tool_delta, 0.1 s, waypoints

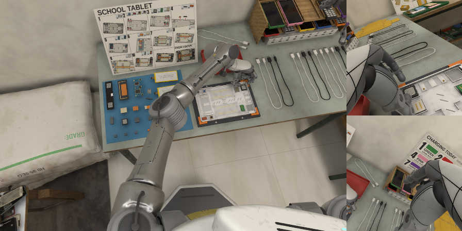R 429 490 460, 0 100 0, -6 0 100, 104, tips 9 -10 133, 25 112 135, 7 113 135, -11 113 131. L 311 921 505, 22 93 -29, -97 17 -18, 14, tips 16 -29 122, 18 -72 124, 7 -47 72, -11 -45 64. Base. Camera 956, -1 93 36, 100 1 0

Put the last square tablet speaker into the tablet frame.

R501500500500500500500 L498500491501499500499t500499500i499500500m500500507r500502507 B500499500
